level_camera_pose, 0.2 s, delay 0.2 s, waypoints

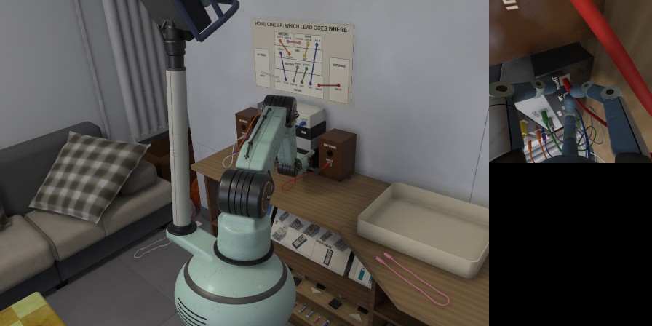R 204 860 1664, 34 37 86, -73 68 -1, 17, tips 0 -31 134, 8 4 137, -9 3 137. Base. Camera 923, -3 45 89, 100 7 0
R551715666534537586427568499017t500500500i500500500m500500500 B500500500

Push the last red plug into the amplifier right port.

R549707653527544585430570487000t500507499i494497495m506498495
